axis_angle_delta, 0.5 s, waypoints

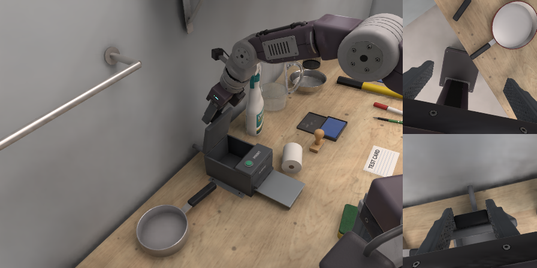R 497 -667 208, 36 -36 -86, -71 -71 0, 50. L 406 -19 420, 0 0 -100, 0 -100 0, 110. Camera 547 61 740, -1 -77 -64, -99 10 -11

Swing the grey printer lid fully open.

right position: 0.6 -0.6 -0.2; rotation: -0.71 -0.70 0.01 1.6; gripper: 4.7
left position: 0.0 0.0 0.0
